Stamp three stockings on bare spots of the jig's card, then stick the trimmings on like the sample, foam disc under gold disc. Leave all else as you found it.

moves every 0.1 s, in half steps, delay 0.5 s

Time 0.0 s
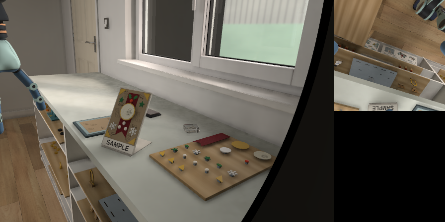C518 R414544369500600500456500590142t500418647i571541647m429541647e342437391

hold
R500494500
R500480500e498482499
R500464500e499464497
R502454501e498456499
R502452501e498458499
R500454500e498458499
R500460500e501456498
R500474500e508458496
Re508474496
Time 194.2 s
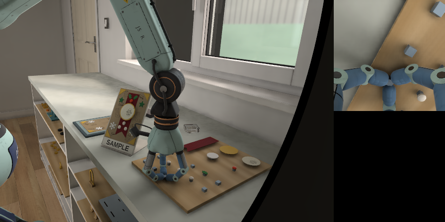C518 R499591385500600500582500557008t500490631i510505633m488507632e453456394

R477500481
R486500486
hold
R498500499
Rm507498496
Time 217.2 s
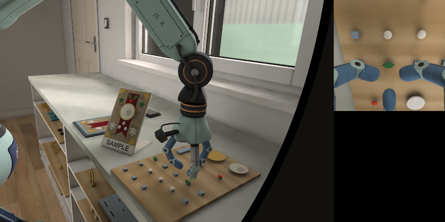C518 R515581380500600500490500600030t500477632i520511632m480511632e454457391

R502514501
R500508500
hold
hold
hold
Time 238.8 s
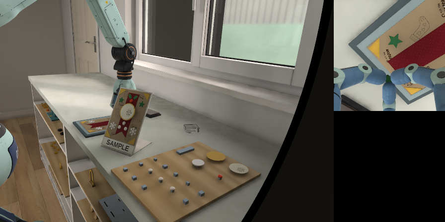C518 R457583489500600500416500555008t500486632i510505633m490505633e425451447

hold
R500504500
R501506498
R501506498
R500504500
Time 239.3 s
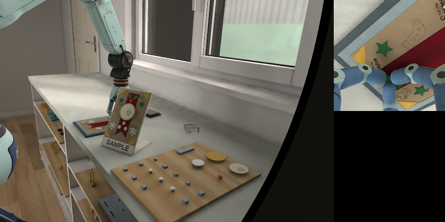C518 R455589489500600500416500555008t500486632i510505633m490505633e426455450

R500504500
hold
R500502500
hold
hold
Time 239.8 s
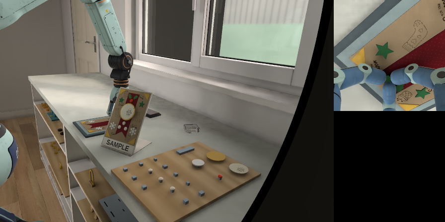C518 R455591489500600500416500555008t500486632i510505633m490505633e427455450

hold
Rt500499500i500500499m500500499
Rt500497501i503502500m497502500
Rt500496501i505504500m495503500
Rm495503500
Rm496503500
Rt500499500
R500498500m499501500
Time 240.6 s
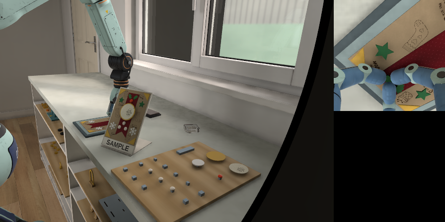C518 R455591489500600500416500555008t500486632i510505633m490505633e427456450

R498496499
R497494501
R499494502
hold
hold
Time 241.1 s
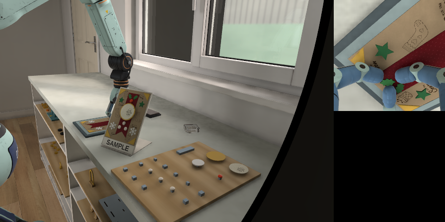C518 R455591489500600500416500555019t500483633i515509633m485509632e427456450

hold
hold
R499498502489504500500t500505500i496497500m504497500
R499496502481508500500
R499498502481510500500t500505500i496497500
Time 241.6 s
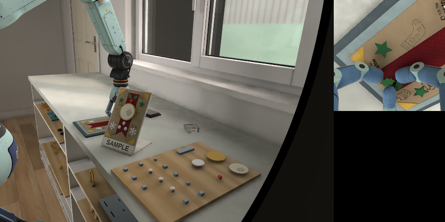C518 R455590489500600500416500555020t500482633i515509633m485509632e426455450

R500500500485510499500t500504500i496498500m504498500
R500500500492510499500t500500499i498499499m501499499
R501500498498508499500t500502500i498499500m502499500
Ri498499499m501499499
Rt500499500i500501500m500501500
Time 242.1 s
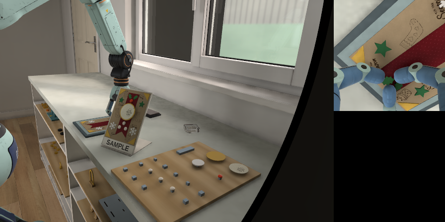C518 R455589489500600493418504557014t500486633i513507633m487507632e426456452

R500502500506500500500t500500499i498499499m501500499
R498504499515500499500t500501500i500500501m501500501
R499504497522500499500t500501501
R501506498524500498500
R501510498517500500500
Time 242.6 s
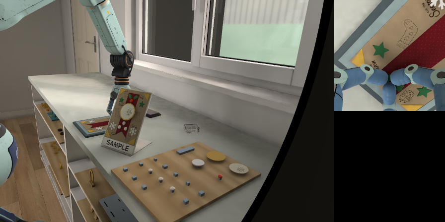C518 R455589488499599486423508563006t500489632i509505632m490506632e425458453

R501510498i501500500
R501510498m501499499
R501510498
R500510500
Rt500498502m501498499
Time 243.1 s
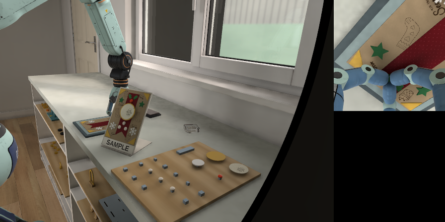C518 R454591489500600501423500564005t500490632i508505633m490506633e426455450

Ri502500502
hold
Rt500498503m502497499
hold
Rt500490503i509504503m495501499
R500508500t500488503i511505503m494501499
R499506502t500487503i512506503m493502499
R498504499t500489504i510506503m496502500
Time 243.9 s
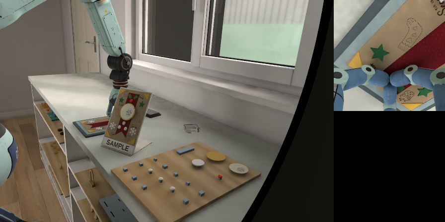C518 R455591488500600504423498564005t500490631i508505631m490506633e427455449

R498502499t500494503m499502501
R500502500
R500502500t500503499i497499498m504499498
R500500500t500510496i489494494m509495494
R500496500t500515492i482490488m515491488
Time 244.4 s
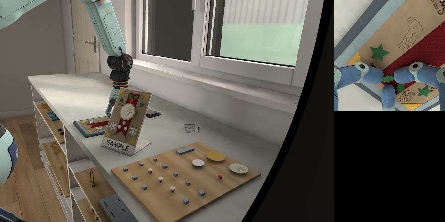C518 R455591489500600504423498564019t500482632i516508632m485507632e427455449

R498492499t500514491i482490487m515491488
R497490497t500495503i505503505m493504505
hold
R500498500
Rm495503503
Rt500499501
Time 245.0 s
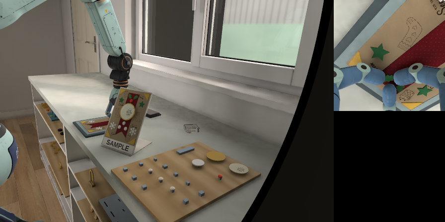C518 R455591489500600503423498564006t500488629i510506628m492505627e427455449

Rt500506500i496498500m504498500
Rt500506500m504498500
hold
Rt500504500i496497500m504498500
Rt500504500i496498500m504498500
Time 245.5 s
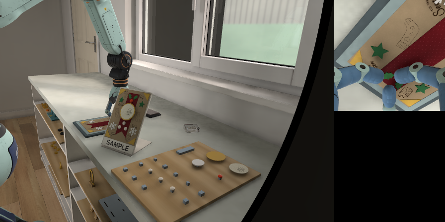C518 R454589488500600503423498564018t500483632i515508632m485508632e426453449

Rt500504500i496498500m504498500
Rt500504500i496498500m504498500
Rt500504500i496497500m504498500
Ri496497500m504497500
R502502501496500499500t500503498i496498497m503498497
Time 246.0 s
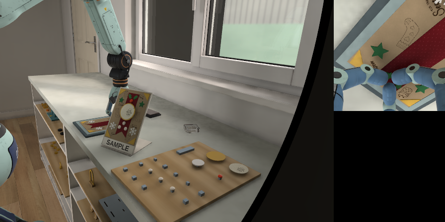C518 R454589488500600503423498564007t500490632i510506633m490506632e426453449

R505502504494500500500t500506496i493496494m507496495
R503506503496500501500t500508495i491494492m509495493
R502508501
R502510501m509494493
R502510501t500506496
R502512501
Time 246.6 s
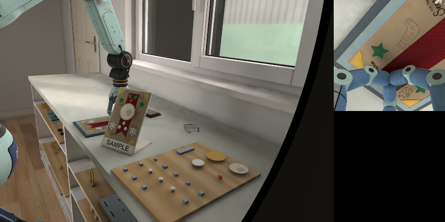C518 R455589488500600502423499564000t500493634i507504634m493504634e426454449

hold
R502512501
hold
hold
R503498499t500504497i493495495m506495495
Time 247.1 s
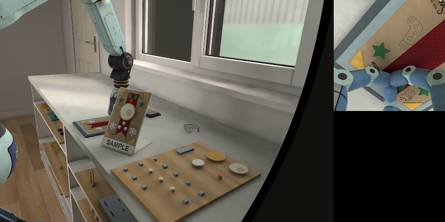C518 R455591489500600500423500564000t500495632i506504633m494504633e427456450

R502480501t500496499i500500498m499500498
R507452509t500487501i509505499m491504499
R519434518t500485502i512506500m488506500
R551458516t500488501
R583490511t500495500
R598502493
R597502471
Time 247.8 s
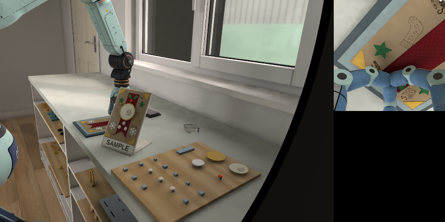C518 R456589489500600500423500564000t500494632i506504633m494504632e426454449

R593502455
R587502446
R584500437
R574500431
R568502424
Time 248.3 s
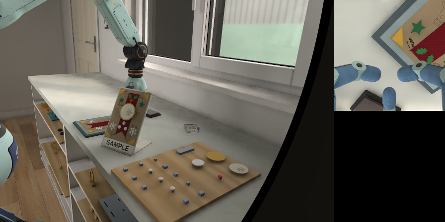C518 R472581491500600500423500564026t500479633i518510633m482510632e431456446

R564504421
R563504419498504499500
R561502420498510499500
R555500418501514498500
R549498416501516498500
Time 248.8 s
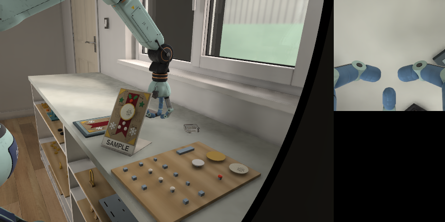C518 R496581475500600500423499564026t500479633i518510633m482510632e442461438

R548496409498520499500
R542498407498522499500
R538500407500524500500
R537500409500524500500
R538500405498522499500
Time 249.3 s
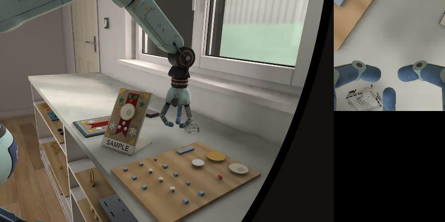C518 R513581453500600501427499568026t500479633i518510633m482510632e450464427

R535500402498522499500
R531500401500522500500
R527500401500520500500
R526502411498516499500
R525500420498514499500
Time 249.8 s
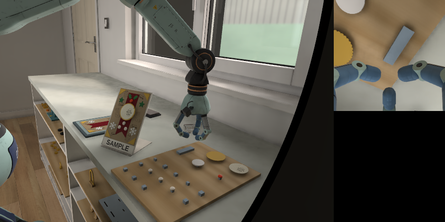C518 R524581428500600501443499582026t500479633i518510633m482510632e456466414

R522500433
R518502445
R510502461
R504502476500502500500
R502500490
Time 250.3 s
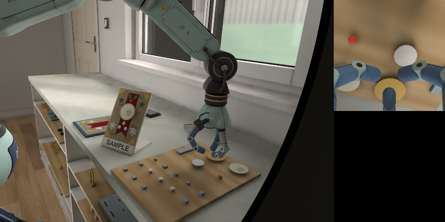C518 R533581401500600500460500592026t500479633i518510633m482510632e460470400

hold
R500500500
hold
R500502500
R501512496
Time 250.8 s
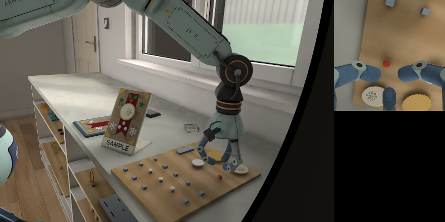C518 R537581388500600500463500593026t500479633i518510633m482510632e462474393

R502522494
R501530496
R500532500
R500524500
R500516500
R500508500
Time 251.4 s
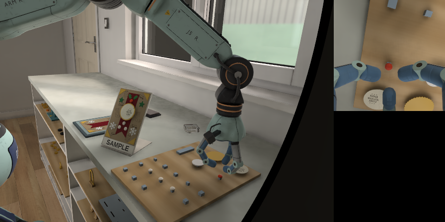C518 R537583387500600500464500593026t500479633i518510633m482510632e463475393

hold
hold
hold
Rt500506500i495498500m504498500
hold
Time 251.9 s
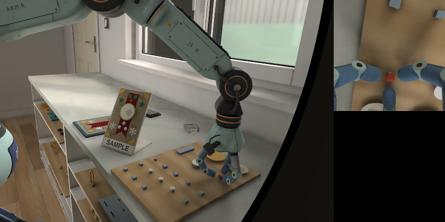C518 R537589387500600500464500593026t500479633i518510633m482510632e464480392

Ri495498500m504498500
Rt500504500i495497500m504498500
Rt500504500i495497500m504498500
Rt500504500m504498500
Rt500505500i495497500m504497500
Rt500505500i500499499m504497500
Rt500500499m504497500
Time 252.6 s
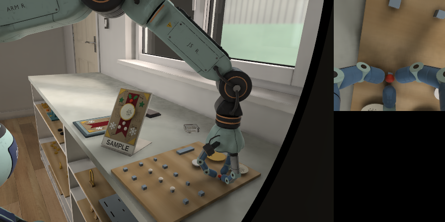C518 R537589387500600500464500593017t500485633i514508633m485509632e464480392

Rt500501498i498498498m501500499
Rt500503497i495497497m503498497
Ri495498498
Rm503499498
Rt500503499
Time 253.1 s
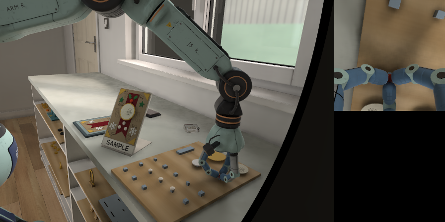C518 R537589386500600500464500593007t500490634i510506634m490505633e464480392

hold
hold
R500500500
hold
hold
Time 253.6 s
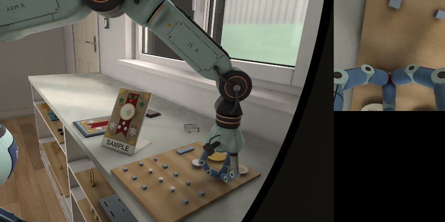C518 R537589387500600500464500593006t500490633i510506633m490505633e464480392

hold
R500498500
hold
R500498500
R500496500
R499486502m504498497
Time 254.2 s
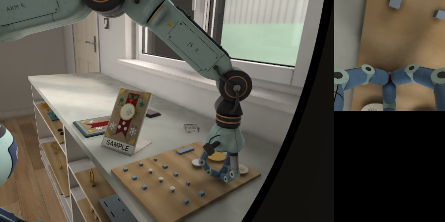C518 R537589386500600500463500593006t500490633i510506633m491505633e464480392

R499474508
R494470534
R488470564
R485480588
R485490601500502500500
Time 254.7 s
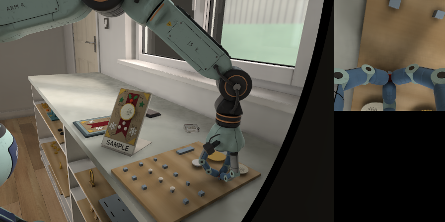C518 R537589387500600500463500593006t500490633i510506634m490505633e464479392

R485496601500504500500
R484496596500506500500
R480498597500506500500
R475500599500504500500
R470498600502506501500
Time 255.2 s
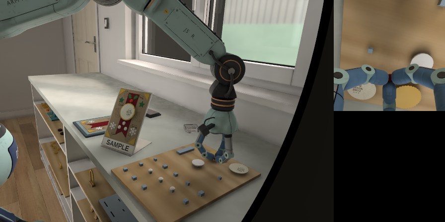C518 R535582399500600500463500593006t500490633i510506634m491505633e461472399

R469496597502506501500
R467496597502506501500
R463498597500506500500
R459500590500508500500
R452500587502508501500
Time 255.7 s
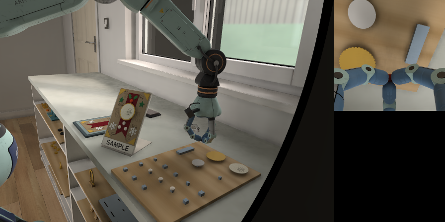C518 R530581427500600499468501595006t500490633i510506634m491505633e458470413

R445502582502506501500
R436502577500506500500
R429502572500508500500
R425502567502508501500
R418502558502506501500
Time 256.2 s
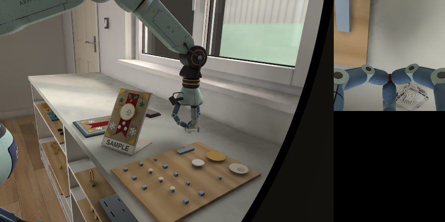C518 R520580453500600499474501597006t500490633i510506634m491505633e453469426

R408504550499506502500
R405500540499506502500
R401500532500506500500
R404500525500506500500
R406502519501506503500i495499498
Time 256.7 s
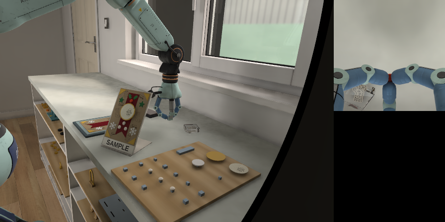C518 R502581474501600500481500598006t500490633i510506634m491505633e444464437

R407500516501506503500
R413500511500504500500
R426506510500504500500
R439516510499504502500
R459528507
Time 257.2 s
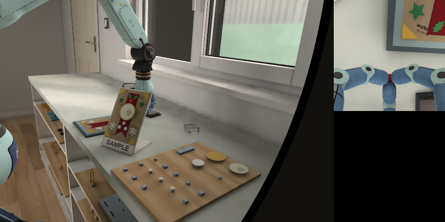C518 R475581485501600500487501599006t500490633i510506634m491505633e432455444

R480534503
R493528502
R499520502
R502510501
hold
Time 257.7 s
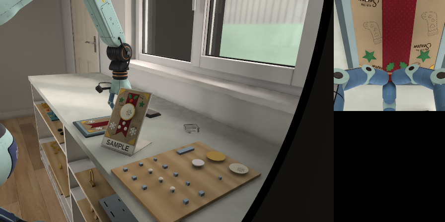C518 R453583488501600500492500600006t500490633i510506634m490506633e423449447

R500500500
hold
hold
R500502500
R500504500
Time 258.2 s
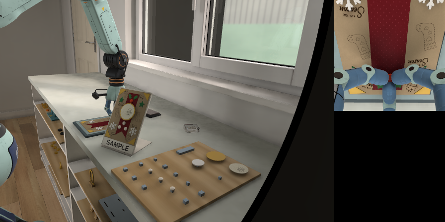C518 R450589489500600500492500600006t500490633i510507634m490506633e424453450

R500506500
R500506500
R501504498
R501502498
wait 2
Rt500501499i498499498m502499498
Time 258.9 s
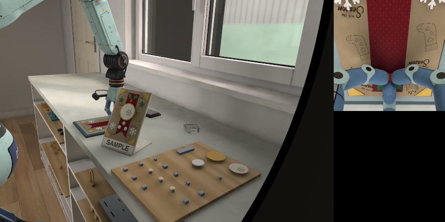C518 R450590489500600500492500600006t500490633i510507634m490506633e424454451

Rt500499500i500499500m500499500
Rt500498500i502501500m498501500
R500502500t500495500i504502500m496502500
Rt500492500i507504500m493504500
Ri507503499m493504500
Ri506502499m494504500
Ri503500499m495503500
Ri500499500m497502501
R500498500i498499500
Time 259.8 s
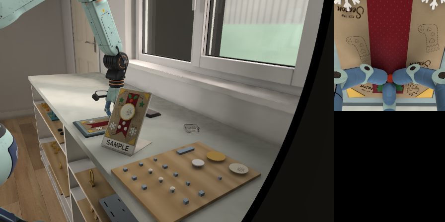C518 R450591488500600500492500600011t500487633i511508633m489507632e425454451

R500494500
R502492501m501499501
R502492501m503498500
hold
hold
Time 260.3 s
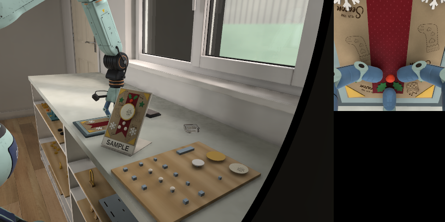C518 R450591488500600500492500600024t500481633i517510633m482511632e425454451

hold
Rt500505500i496498500m505497500
hold
Rt500505500i496498500
Rt500505500i496497500m505497500
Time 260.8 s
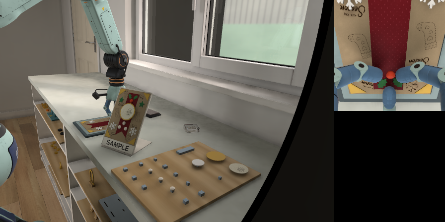C518 R451589489500600500492500600021t500481633i516509632m484509633e424453450

Rt500505500i496497500m505497500
Rt500505500i496497500m505497500
Rt500505500i495498500m505497500
Rt500505500i495498500m505497500
R497500501t500502499i497499500m502499499
R497504503t500507495i492495494m509495493
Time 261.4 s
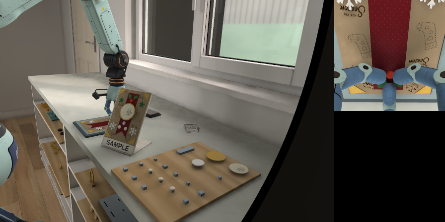C518 R451589489500600500492500600010t500487633i511507633m489506633e424453450

R497508503t500515489i483490484m518489483
R497510501t500521482i475486473m525485472
R498510499t500522480i475485471m526483469
R500512500t500520482
Rm526484471
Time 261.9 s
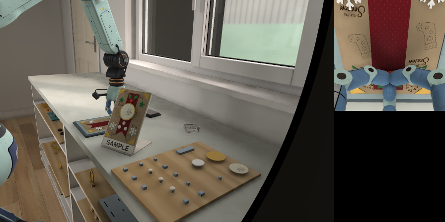C518 R450589489500600500492500600000t500493634i507504634m493504635e424453450

hold
hold
hold
R500498500t500517485i478487476m523486475
R503482499t500505493i490494489m510493488
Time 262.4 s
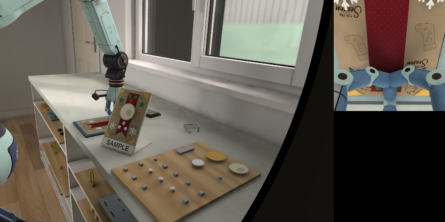C518 R450590489500600500492500600000t500495632i506503632m495504632e424454451

R518458498t500490499i506503498m493503498
R537446498t500484501i512507501m487507500
R565460496
R587482493t500492502i509506503
R600498487
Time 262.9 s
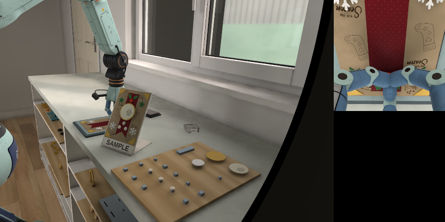C518 R450590489500600500492500600000t500495632i506503632m495504632e424454451

R604502482
R602498475
R600494470501498498500
R597496467
R594500464
